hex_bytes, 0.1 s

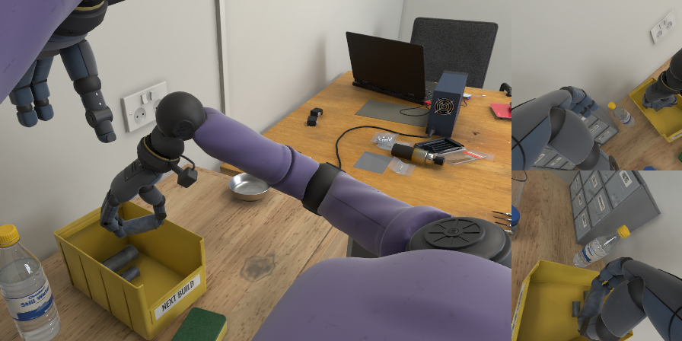R -196 416 569, 4 98 19, -97 8 -23, 46, tips 16 12 105, 26 73 106, 7 74 106. L -186 158 386, 0 100 0, 86 0 -50, 83, tips 17 11 104, 26 -92 107, 7 -92 107. Camera 591, -1 49 87, 100 1 0

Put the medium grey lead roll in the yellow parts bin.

8088098198008008009F0800800800800800800800800800801800800800800800000800800800800800800800800800
